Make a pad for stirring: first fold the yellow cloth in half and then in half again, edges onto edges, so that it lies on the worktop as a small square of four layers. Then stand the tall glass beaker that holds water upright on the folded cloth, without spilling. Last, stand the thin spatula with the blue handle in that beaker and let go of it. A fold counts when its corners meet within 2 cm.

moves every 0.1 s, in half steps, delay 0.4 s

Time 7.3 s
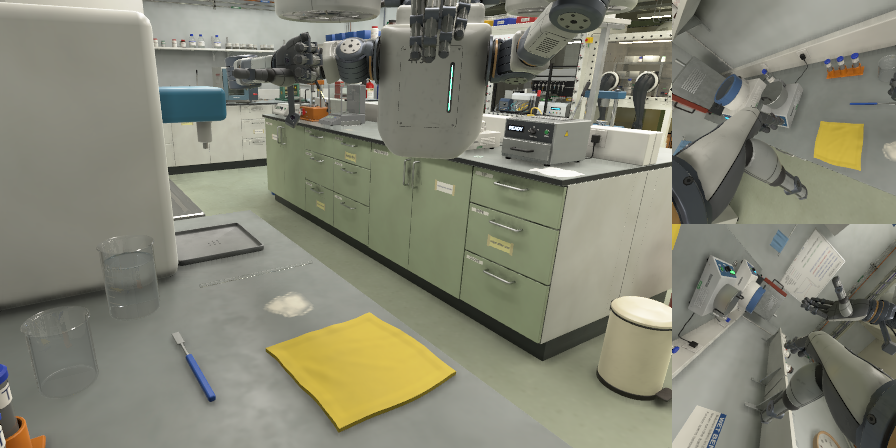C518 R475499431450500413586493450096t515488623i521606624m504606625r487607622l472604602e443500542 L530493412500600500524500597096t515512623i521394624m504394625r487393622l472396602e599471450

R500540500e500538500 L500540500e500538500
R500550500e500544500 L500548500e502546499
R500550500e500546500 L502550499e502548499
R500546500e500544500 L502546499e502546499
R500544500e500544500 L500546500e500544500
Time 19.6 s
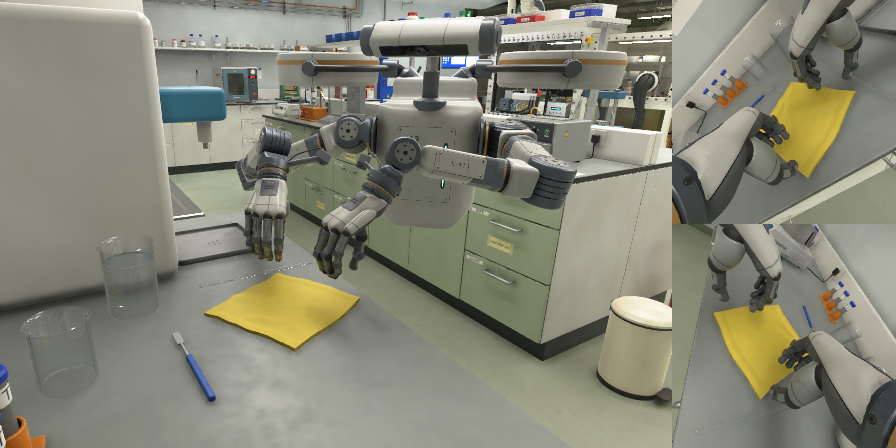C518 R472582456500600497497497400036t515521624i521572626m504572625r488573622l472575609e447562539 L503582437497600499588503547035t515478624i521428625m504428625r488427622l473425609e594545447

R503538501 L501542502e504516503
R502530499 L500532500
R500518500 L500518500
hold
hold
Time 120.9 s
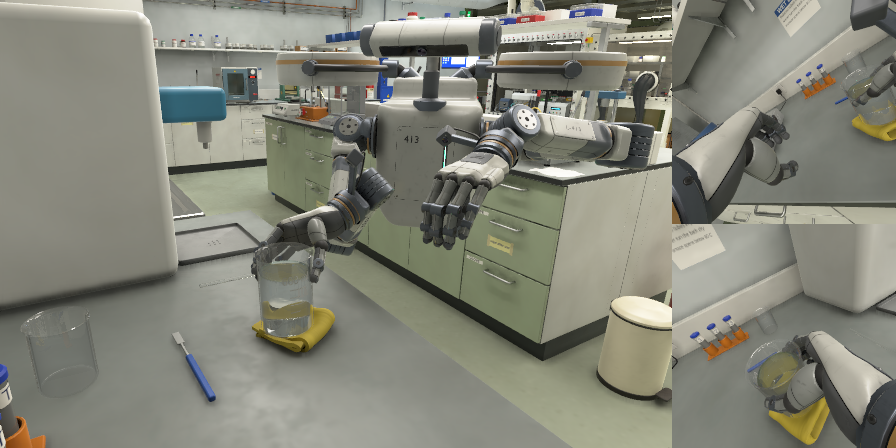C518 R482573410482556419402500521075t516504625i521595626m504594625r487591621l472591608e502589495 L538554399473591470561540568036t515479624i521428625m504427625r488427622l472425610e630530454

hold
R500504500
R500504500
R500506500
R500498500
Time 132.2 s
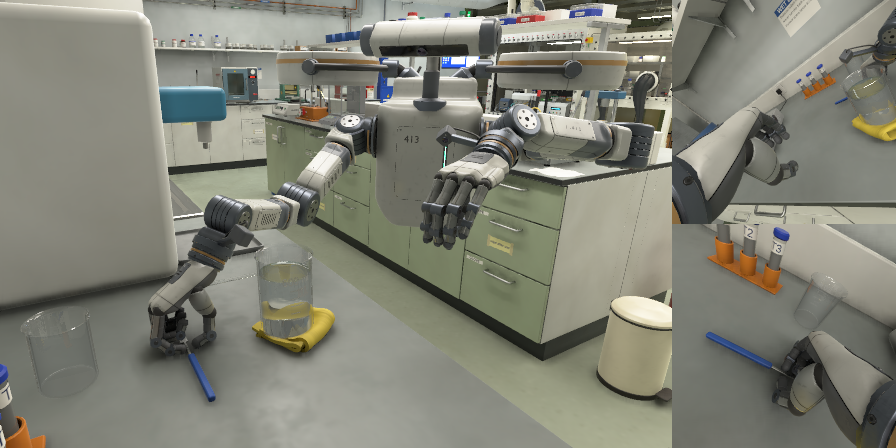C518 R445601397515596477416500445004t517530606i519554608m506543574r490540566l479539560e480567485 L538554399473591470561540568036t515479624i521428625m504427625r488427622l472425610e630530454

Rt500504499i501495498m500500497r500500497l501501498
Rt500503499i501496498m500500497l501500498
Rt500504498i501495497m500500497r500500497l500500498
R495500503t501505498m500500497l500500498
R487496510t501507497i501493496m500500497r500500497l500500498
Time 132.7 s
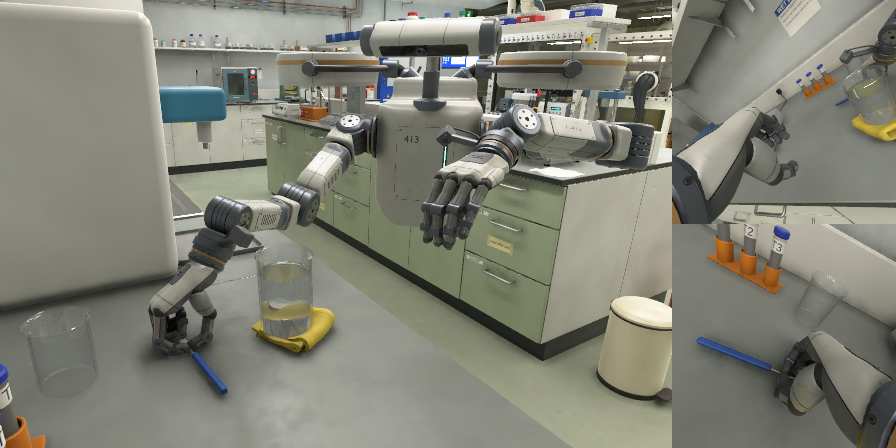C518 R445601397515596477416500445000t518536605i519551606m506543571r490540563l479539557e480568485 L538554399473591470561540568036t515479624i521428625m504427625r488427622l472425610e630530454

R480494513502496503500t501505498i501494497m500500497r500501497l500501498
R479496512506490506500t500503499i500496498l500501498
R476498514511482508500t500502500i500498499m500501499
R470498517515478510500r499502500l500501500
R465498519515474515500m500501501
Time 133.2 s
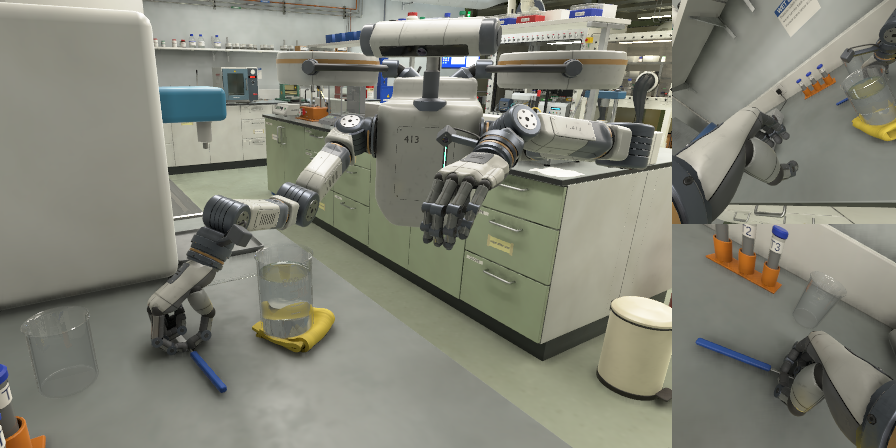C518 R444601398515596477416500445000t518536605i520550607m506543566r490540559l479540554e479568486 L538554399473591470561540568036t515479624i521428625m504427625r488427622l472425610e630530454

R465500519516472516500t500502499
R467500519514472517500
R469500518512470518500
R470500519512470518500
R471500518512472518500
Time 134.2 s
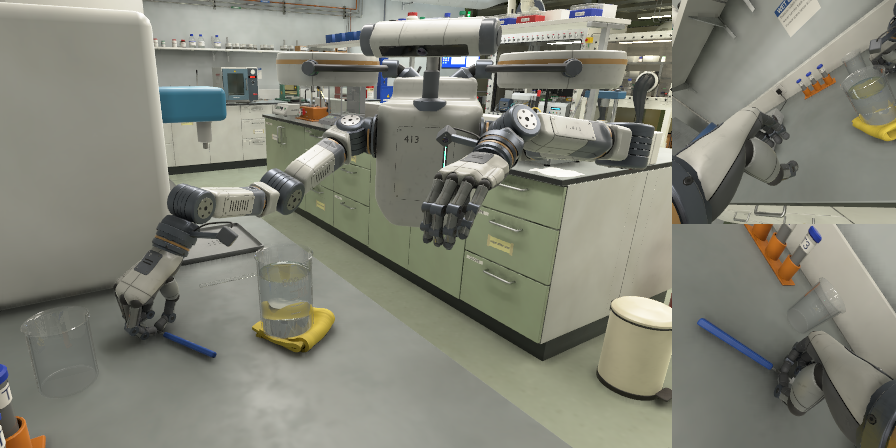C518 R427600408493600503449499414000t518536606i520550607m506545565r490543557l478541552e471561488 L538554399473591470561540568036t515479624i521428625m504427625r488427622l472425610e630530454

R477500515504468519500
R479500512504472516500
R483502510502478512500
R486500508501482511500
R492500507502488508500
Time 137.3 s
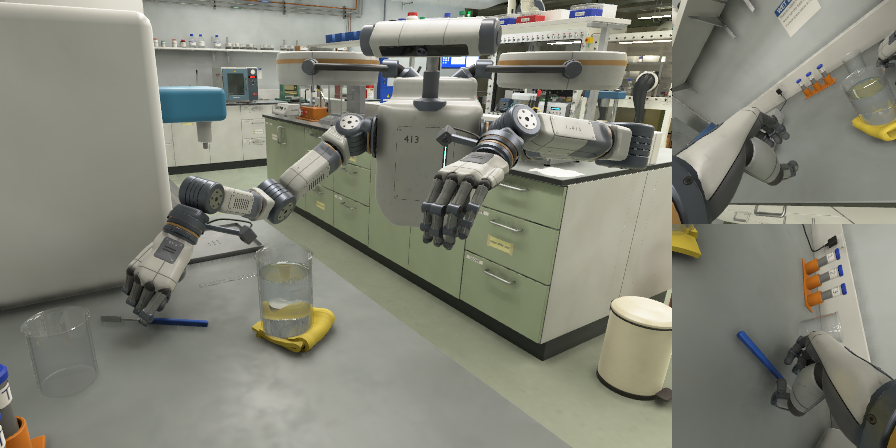C518 R426596415458591502496500400013t518527606i517567608m506544574r490540566l478539560e465570499 L538554399473591470561540568036t515479624i521428625m504427625r488427622l472425610e630530454

R513504499
hold
R500500500
hold
R500504500501500502500
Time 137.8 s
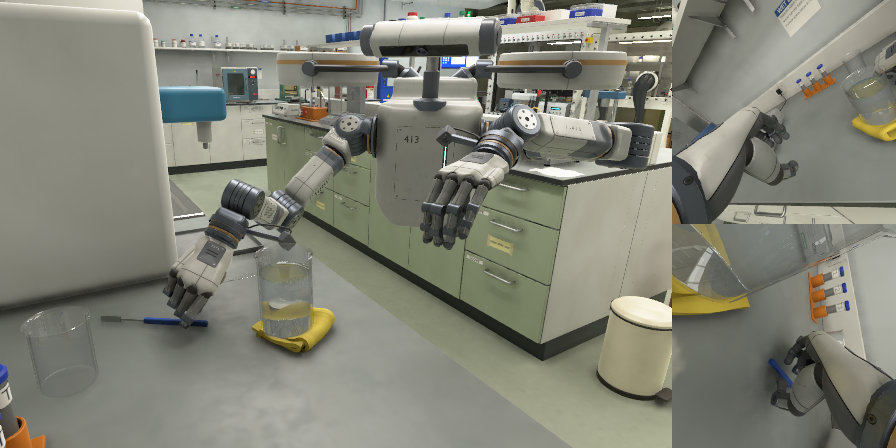C518 R440597416455589502494499400013t518527606i517567608m506544574r490540566l478539560e469577501 L538554399473591470561540568036t515479624i521428625m504427625r488427622l472425610e630530454

R497508499
R499510498503500501500
R500510500
R500510500
R498510501
R500510500
R500500500
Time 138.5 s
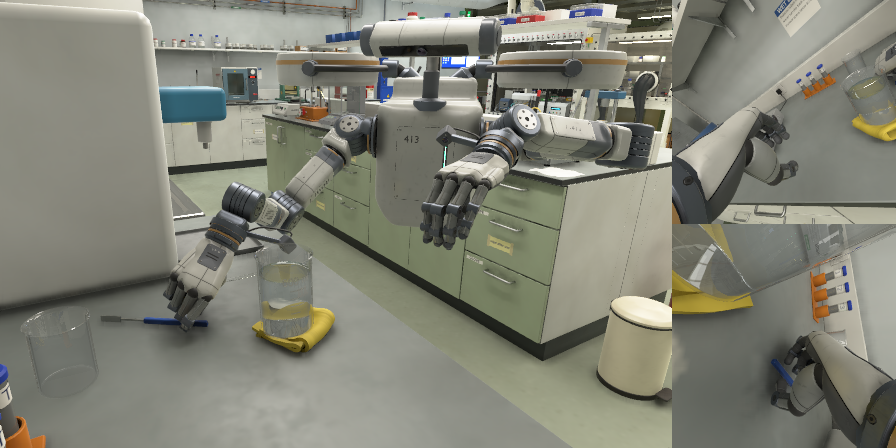C518 R440599415454589503494500400013t518527606i517567608m506544574r490540566l478539560e470577501 L538554399473591470561540568036t515479624i521428625m504427625r488427622l472425610e630530454

hold
hold
hold
hold
hold
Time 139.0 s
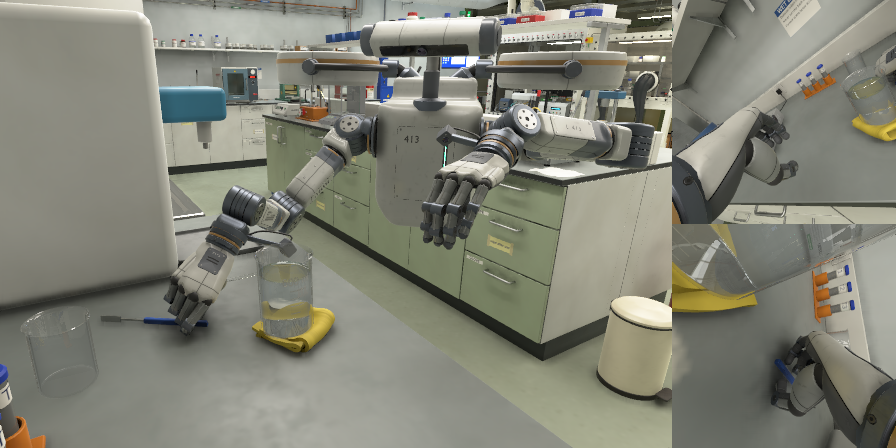C518 R440600415454589503494501400013t517527606i517567607m506544574r490540566l478539560e470577501 L538554399473591470561540568036t515479624i521428625m504427625r488427622l472425610e630530454

Rt500505500i500495500
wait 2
Ri500495500
Rt500501500i501495500
Rt500501500
Rt500503500i500495500
Rt500503500i500496501
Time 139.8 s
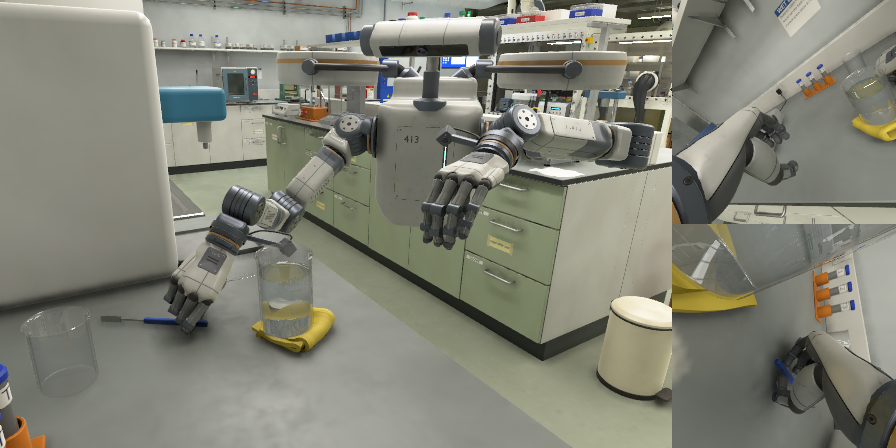C518 R440600415454589503494501400006t517532606i518562607m507544574r490540566l478539560e470577501 L538554399473591470561540568036t515479624i521428625m504427625r488427622l472425610e630530454

Rt500504500i500496501
Rt500500499i500499499l501500499
Rt501504497i501496497m500500498r500501498l501501498
Rt501507495i502493495m500500497r500500497l501500497
R500502500t501505497i501495497m500500497r500500497l501500497
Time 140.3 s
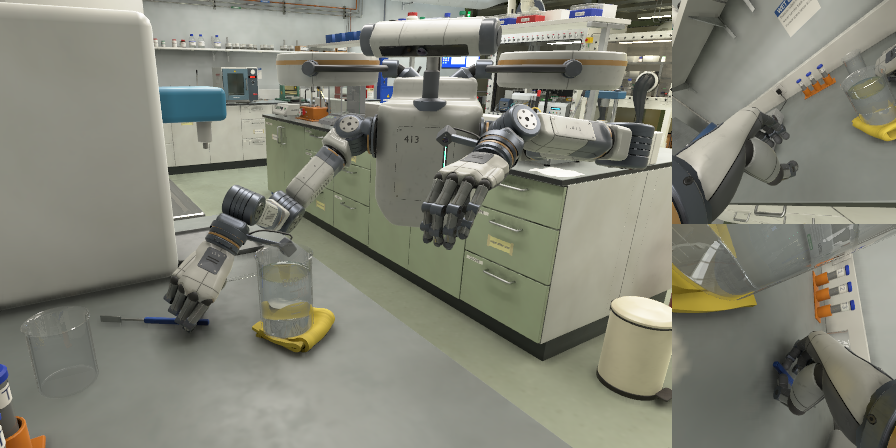C518 R440600415454589503494501400000t517534607i519556608m507544574r490540566l478539560e470577501 L538554399473591470561540568036t515479624i521428625m504427625r488427622l472425610e630530454

Rt500502499i500498499m500500497r500500497l501500497
R500504500m500500497r500500497
Rm500500497r500500497l500500498
Ri500497499m500500497r500500497l500500498
Rt501504498i501496498m500500497l500500498
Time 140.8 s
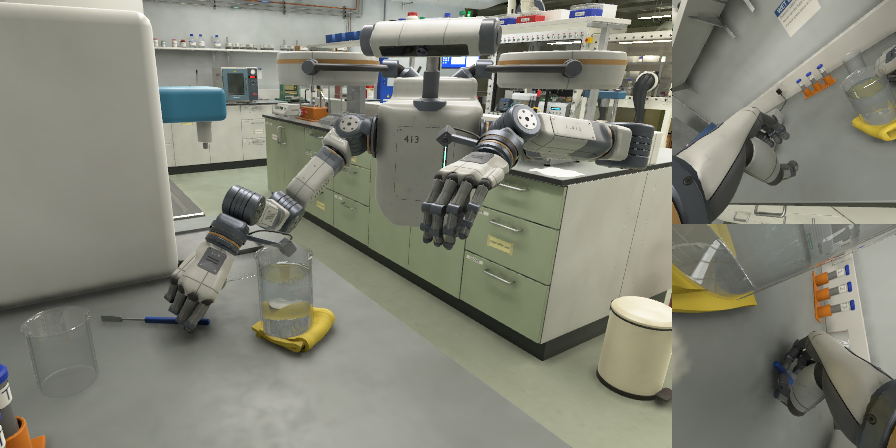C518 R440600415454589503494501400000t518535605i519555607m507544571r490540563l479539557e470577501 L538554399473591470561540568036t515479624i521428625m504427625r488427622l472425610e630530454

Ri501495498m500500497r500501498l500501498
Rt501506497i501495497m500500497r500501498l500501498
Ri501494496m500500497
Rt500507497i501493496m500501498r500501498l500501499
Rl500501499
R500500500t501509496i502492496r500501499
R498486501r499502499l500501499
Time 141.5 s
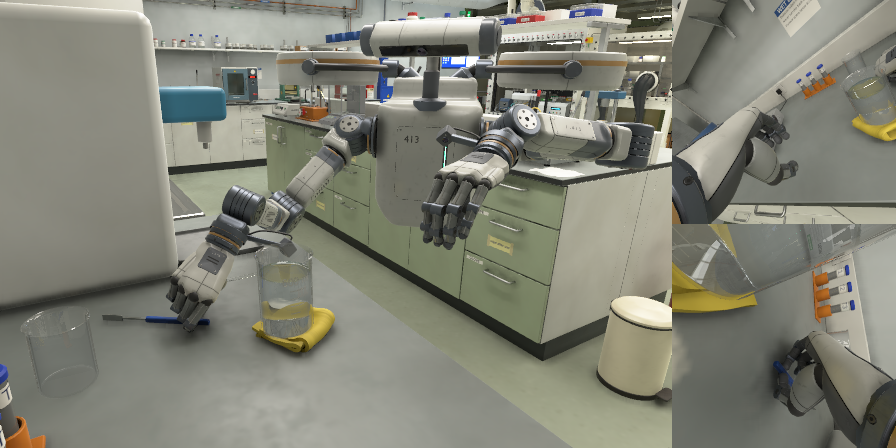C518 R440600415454589503494500400000t518535606i519555607m507544565r490541558l479540553e470577501 L538554399473591470561540568036t515479624i521428625m504427625r488427622l472425610e630530454

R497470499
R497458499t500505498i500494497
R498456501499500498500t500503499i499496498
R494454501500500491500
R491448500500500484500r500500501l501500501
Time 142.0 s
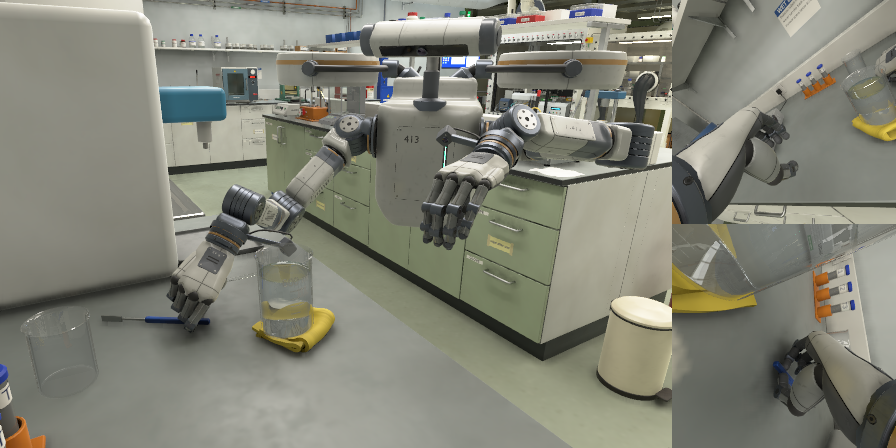C518 R440599416454589504494501400000t518535606i520555607m507545563r490542556l478541551e470577501 L538554399473591470561540568036t515479624i521428625m504427625r488427622l472425610e630530454

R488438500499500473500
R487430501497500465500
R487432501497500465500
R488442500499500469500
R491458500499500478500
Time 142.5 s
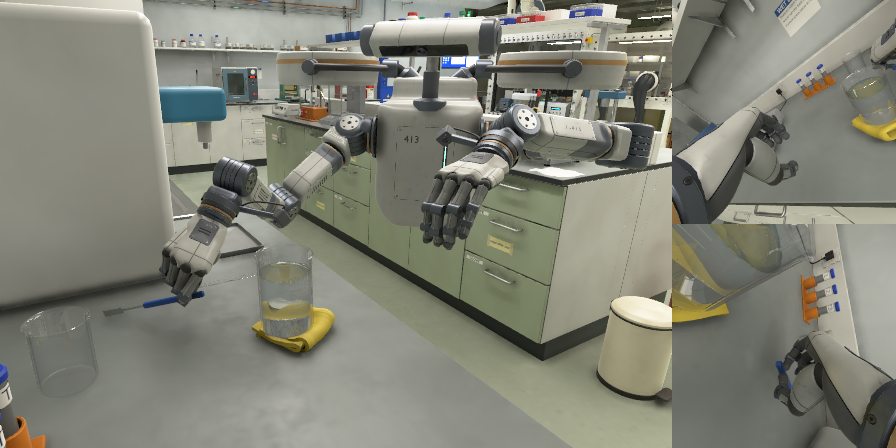C518 R439587416460592503494501400000t518535606i519555608m507545563r490543556l478542551e468571497 L538554399473591470561540568036t515479624i521428625m504427625r488427622l472425610e630530454

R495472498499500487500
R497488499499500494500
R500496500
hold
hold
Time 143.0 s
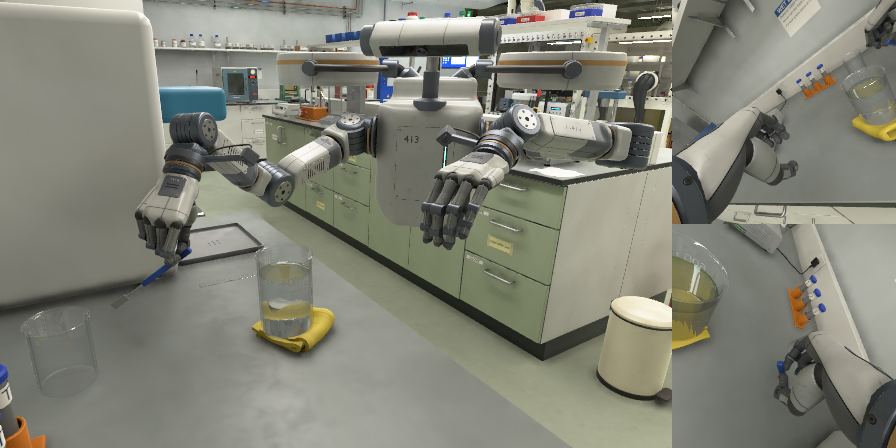C518 R437571416488599501494500400000t518535606i519555608m507545563r490543557l478542552e465557491 L538554399473591470561540568036t515479624i521428625m504427625r488427622l472425610e630530454

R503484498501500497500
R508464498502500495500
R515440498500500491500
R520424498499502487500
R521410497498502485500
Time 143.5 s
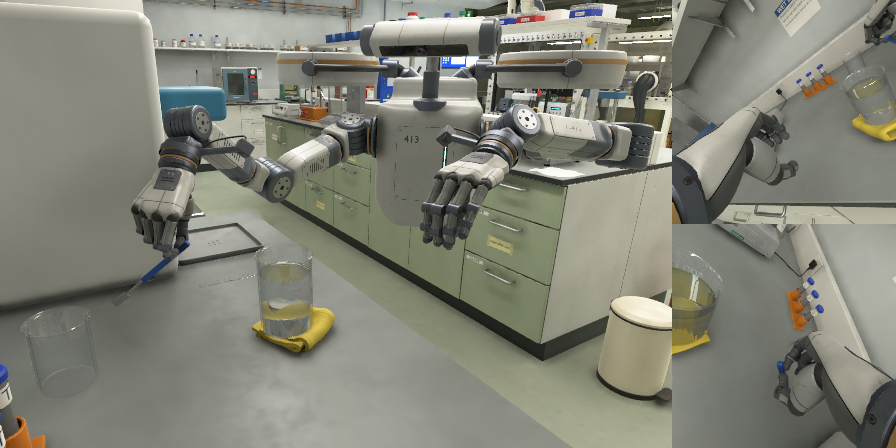C518 R437569416491600500495500400000t518535606i519555608m507545563r490543557l478542552e465555491 L538554399473591470561540568036t515479624i521428625m504427625r488427622l472425610e630530454

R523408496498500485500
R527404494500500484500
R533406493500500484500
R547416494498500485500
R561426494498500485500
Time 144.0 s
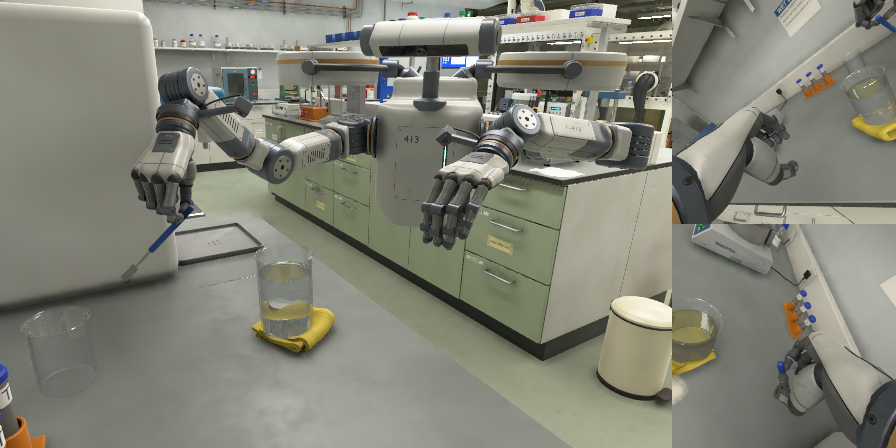C518 R441555415500600500494500400000t518535606i519555608m507545563r490543557l478542552e466542486 L538554399473591470561540568036t515479624i521428625m504427625r488427622l472425610e630530454

R575444490499500482500
R587460488499500482500
R592478488498500485500
R594488489500500484500
R596490488499500482500i501495497
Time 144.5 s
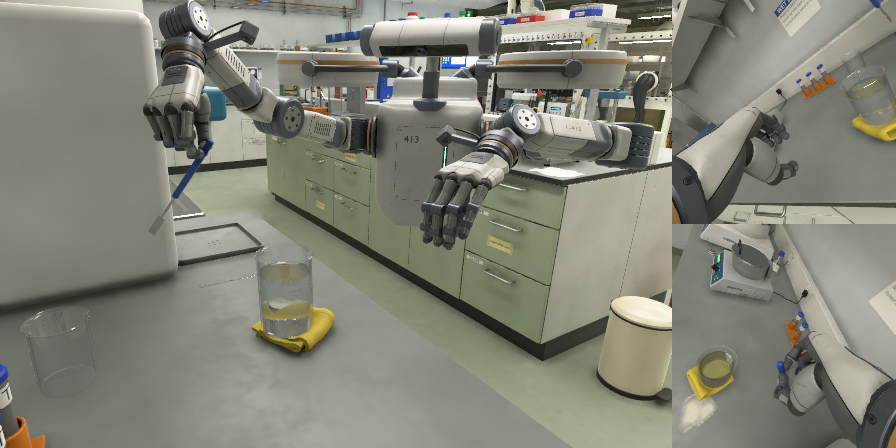C518 R453528414516599499494500400000t518535606i519555608m507545563r490543557l478542552e472519484 L538554399473591470561540568036t515479624i521428625m504427625r488427622l472425610e630530454

R596490488499500482500e519522485
R590492489500500484500e509520495
R579498490498500485500e505518493
R554512495499500489500t501505498i501494497e499524494
R529522498t501504499i501495497r500500499l500500499e493528499
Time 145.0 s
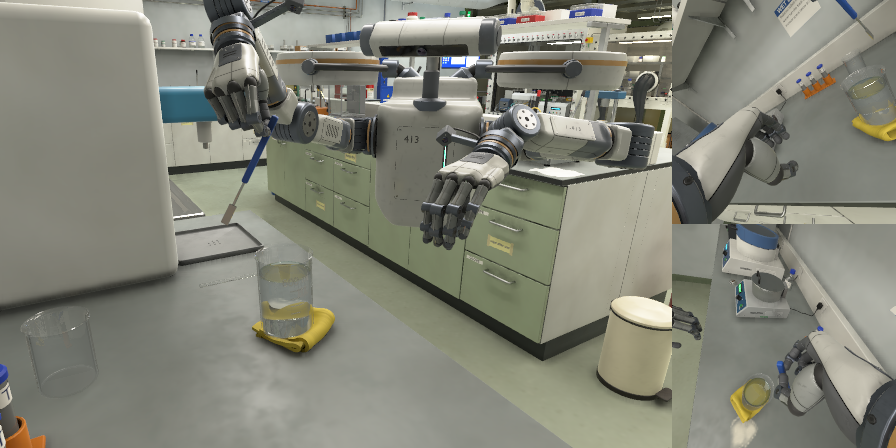C518 R479521410532595498494500400000t518535606i519555608m507545563r490543557l478542552e480524478 L538554399473591470561540568036t515479624i521428625m504427625r488427622l472425610e630530454

R509518500t501503499e491516500
R502508499
Ri501496498
Rr500500501l500500501
R498502501
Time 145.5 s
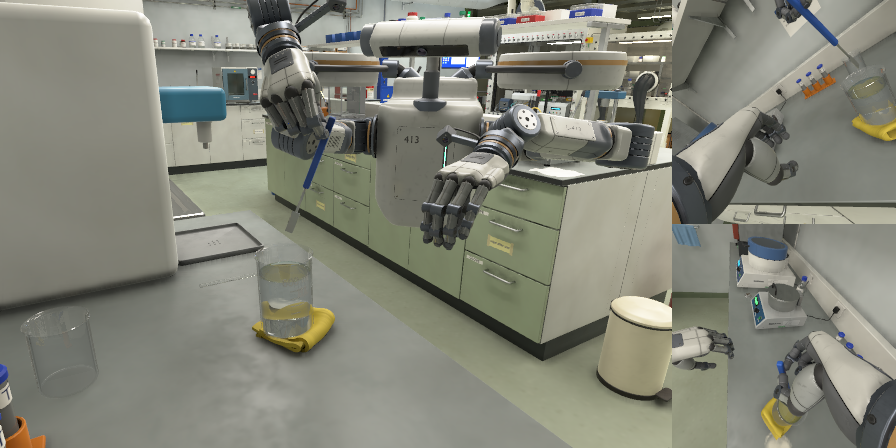C518 R497522408541591498494500400000t518535606i519555608m507545563r490543557l478542552e481530477 L538554399473591470561540568036t515479624i521428625m504427625r488427622l472425610e630530454

R497518502499498498500
R493538504
R489552504
R488558502
R489562501
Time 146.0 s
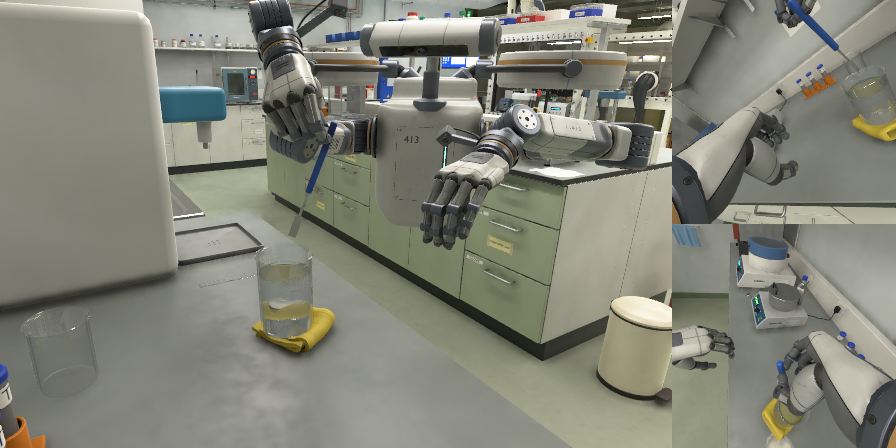C518 R498524408541591498494500400000t518535606i519555607m507545563r490543557l478542551e481531477 L538554399473591470561540568036t515479624i521428625m504427625r488427622l472425610e630530454

R489564501
R489562501502498499500
R489562501
R489558501500500500500
R491552500
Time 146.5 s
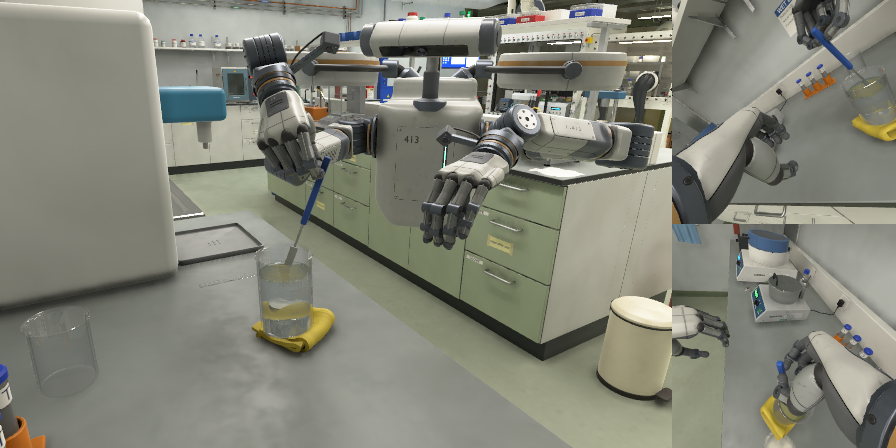C518 R495538409542591497494500400000t518535606i519555607m507545563r490543557l478542552e477545479 L538554399473591470561540568036t515479624i521428625m504427625r488427622l472425610e630530454

R496538500
R497528499
R497522499
R498520501
R500512500
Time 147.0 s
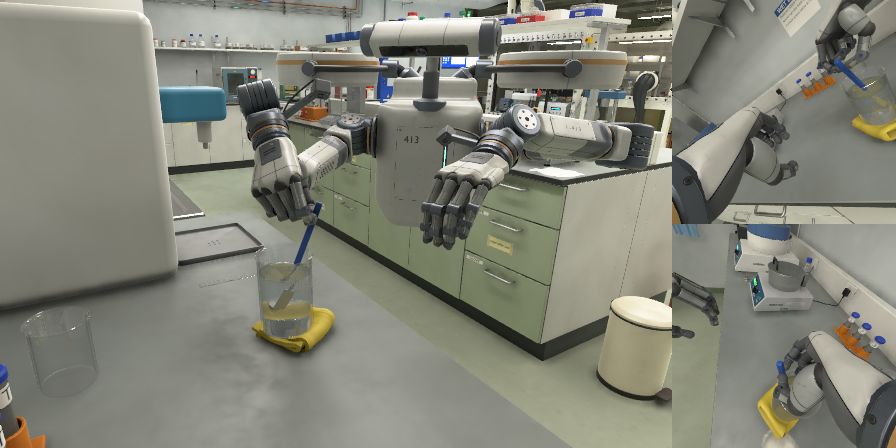C518 R492554409542591498495500400000t518535606i519555607m507545563r490543557l478542552e475557483 L538554399473591470561540568036t515479624i521428625m504427625r488427622l472425610e630530454

hold
R500500500
hold
Rt500503499i501497498
Rt500501500i500499500
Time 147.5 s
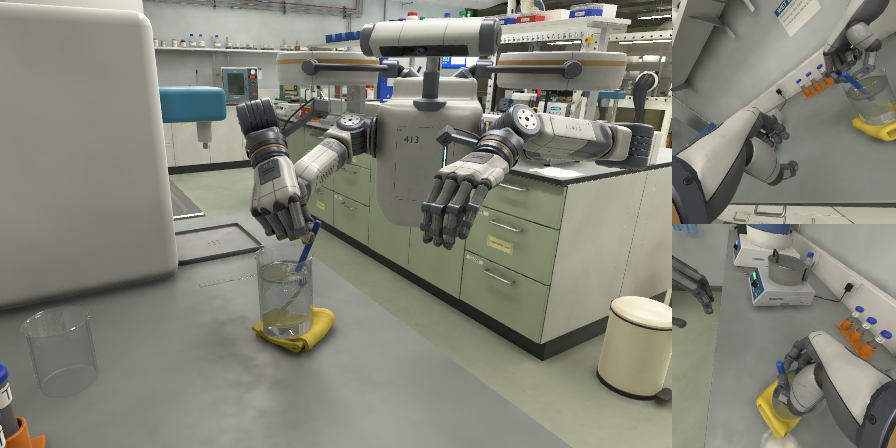C518 R492560409542591498495500400000t518535606i519555607m507545563r490543557l478542552e475561485 L538554399473591470561540568036t515479624i521428625m504427625r488427622l472425610e630530454

Rt500499500i500501500
Rt500496500i499503500
Rt500495500i499505500
Rt499488499i498515499m500499505r500500503l501498502
Rt499492500i499512500m500500506r500500504l500499502
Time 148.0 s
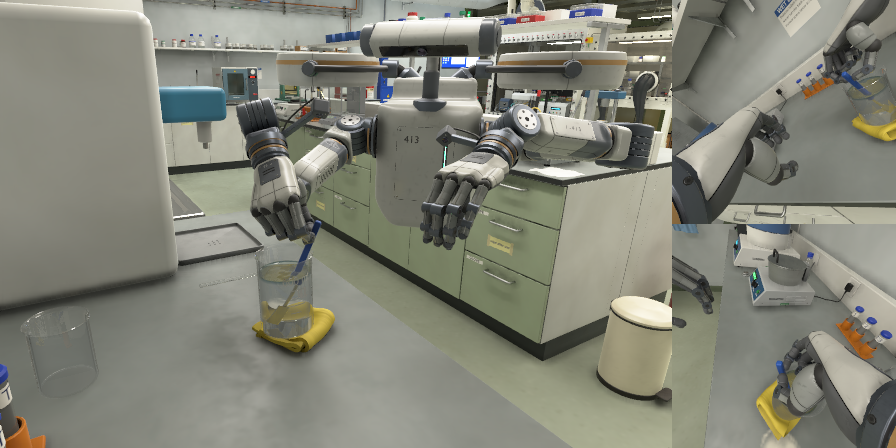C518 R492560409542591498495500400000t518535607i519555608m507545563r490543557l478542552e475561485 L538554399473591470561540568036t515479624i521428625m504427625r488427622l472425610e630530454

Rt499496500i499508500m500500506r500499504l501498505
Rm500500506r500500504
Rr500497504l500500503
Rm499499504r500498504l500500502
Rl500500502
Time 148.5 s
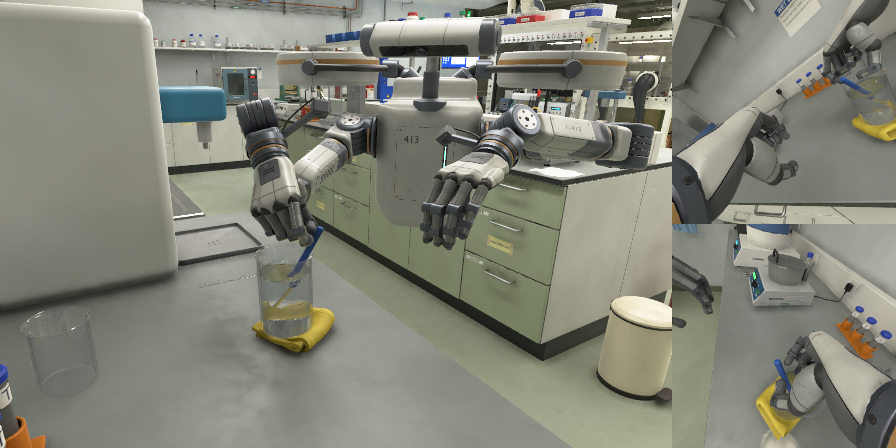C518 R492560409542591498495500400017t518524606i517568607m507544567r490543559l478541553e475561485 L538554399473591470561540568036t515479624i521428625m504427625r488427622l472425610e630530454

Rr500500502
hold
hold
R493482499l501499501
R484462500
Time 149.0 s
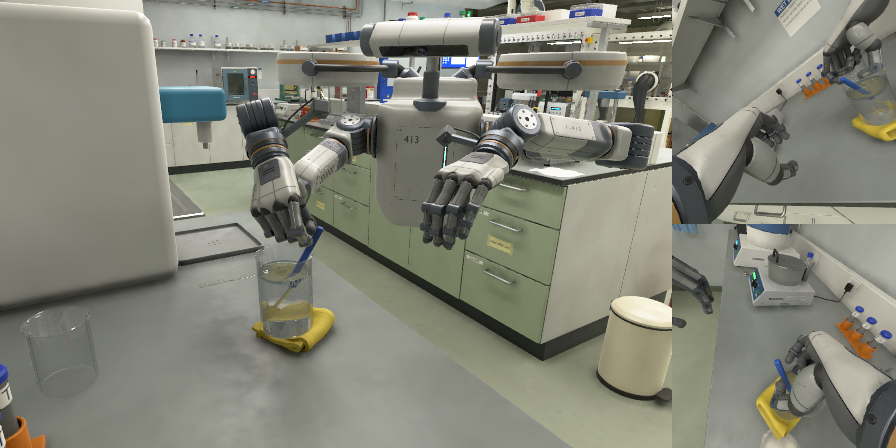C518 R492560409542591498495500400017t517524607i517569608m506544574r490540565l478540558e475561485 L538554399473591470561540568036t515479624i521428625m504427625r488427622l472425610e630530454

R476450502
R471448502
R466444501
R464442502
R458440503
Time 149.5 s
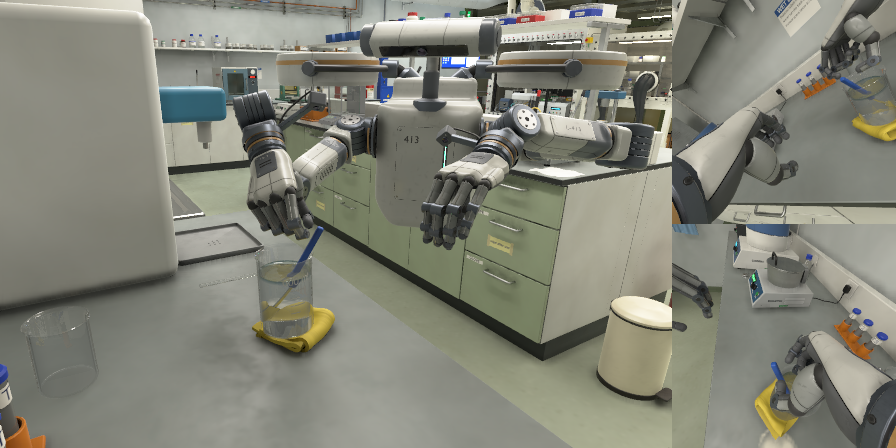C518 R490556409542591498495500400017t517524607i517569608m506543574r490540566l479539560e474558484 L538554399473591470561540568036t515479624i521428625m504427625r488427622l472425610e630530454

R455442502
R462452501
R472466499
R487482501
hold
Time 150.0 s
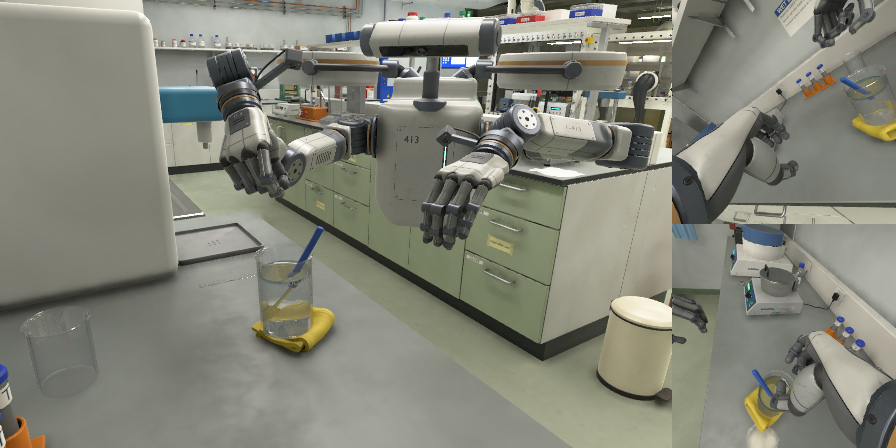C518 R481540410543590498495500400017t517524607i517569608m506543574r490540566l479539560e472543482 L538554399473591470561540568036t515479624i521428625m504427625r488427622l472425610e630530454

hold
hold
hold
hold
hold
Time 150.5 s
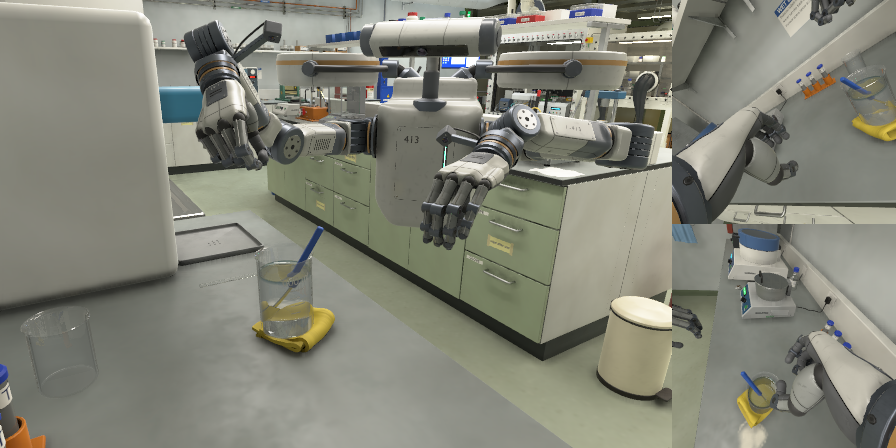C518 R475532410543590498495500400017t517524607i517569608m506543574r490540566l479539560e471533482 L538554399473591470561540568036t515479624i521428625m504427625r488427622l472425610e630530454

hold
hold
hold
hold
hold
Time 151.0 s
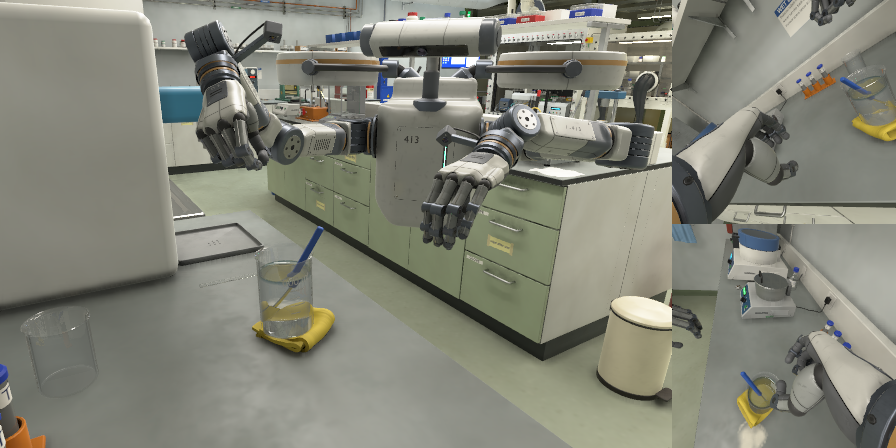C518 R475532410542591498495500400017t517524607i517569608m506543574r490540566l479539560e471533482 L538554399473591470561540568036t515479624i521428625m504427625r488427622l472425610e630530454

hold
hold
hold
hold
hold
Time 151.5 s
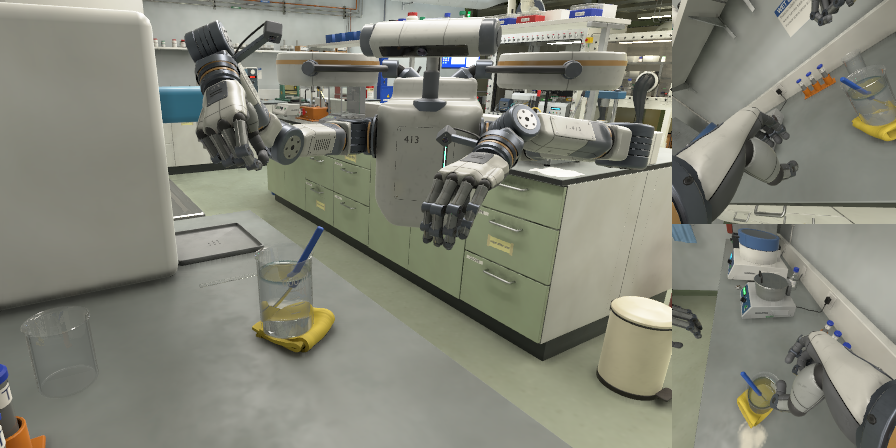C518 R475532410542591498495500400017t517524607i517569608m506543574r490540566l479539560e471533482 L538554399473591470561540568036t515479624i521428625m504427625r488427622l472425610e630530454

hold
hold
hold
hold
hold
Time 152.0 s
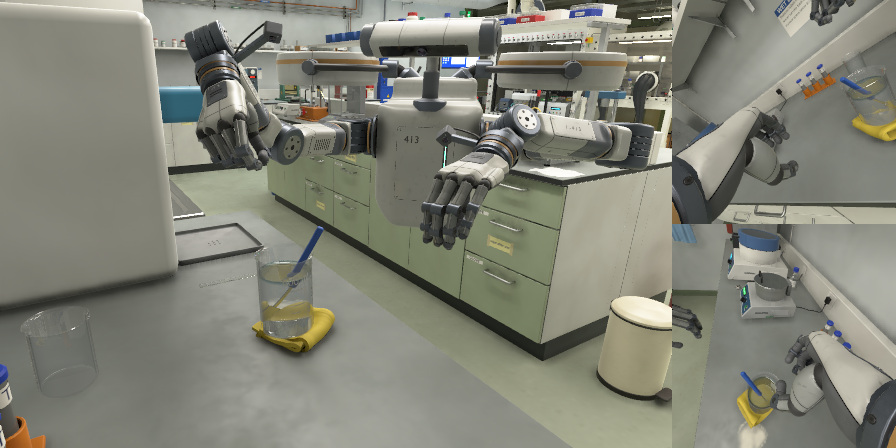C518 R475532410542591498495500400017t517524607i517569608m506543574r490540566l479539560e471533482 L538554399473591470561540568036t515479624i521428625m504427625r488427622l472425610e630530454

done
